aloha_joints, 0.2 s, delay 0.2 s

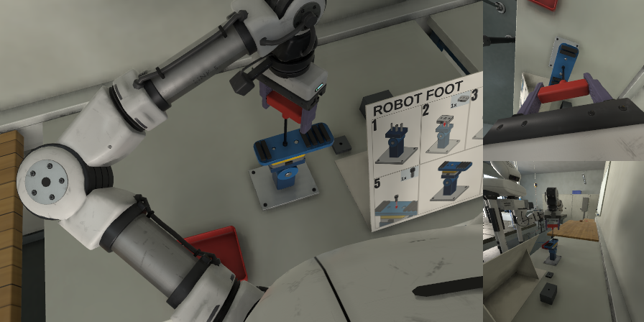R joints -26 104 65 117 -115 -105 159, 546 -225 272, 0 0 -100, 98 22 0, 75. Torso joints 605. Base. Camera 246 33 785, 45 -23 -86, -57 -82 -8
[-0.445, 1.822, 1.127, 2.049, -2.011, -1.831, 2.777, 0.69, 0.605, 0.000, 0.000, 0.000]

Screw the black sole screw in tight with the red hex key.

[-0.487, 1.922, 1.158, 2.030, -2.077, -1.756, 2.249, 0.60, 0.604, 0.000, 0.000, 0.000]
